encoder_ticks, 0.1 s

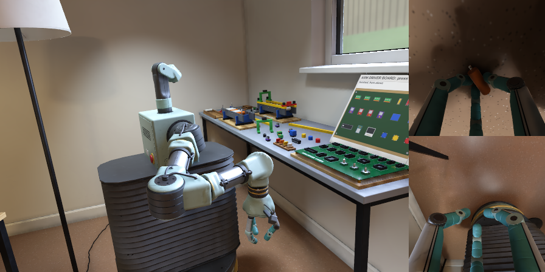R joints 101 125 -103 136 -129 110 14, 140 -492 561, 1 7 -100, -78 62 3, 30, tips 0 -23 147, 20 12 147, -20 12 147. L joints 18 30 -103 49 -146 22 -51, 182 319 14, 0 -1 -100, -32 -95 1, 18, tips 0 21 146, 11 -10 144, -11 -10 144. Torso joints 11. Base. Camera -284 -1161 1093, 37 90 -24, 91 -40 -10
3198,3472,872,3591,580,3295,2211,30,0,-23,147,20,12,147,-20,12,147,2255,2393,880,2600,381,2294,1472,18,0,21,146,11,-10,144,-11,-10,144,11,0,0,2048

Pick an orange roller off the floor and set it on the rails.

3198,3472,873,3591,580,3295,2211,30,0,-23,147,19,12,146,-20,12,147,2260,2444,905,2711,294,2363,1507,3,0,14,144,12,-7,144,-12,-7,144,11,0,0,2048
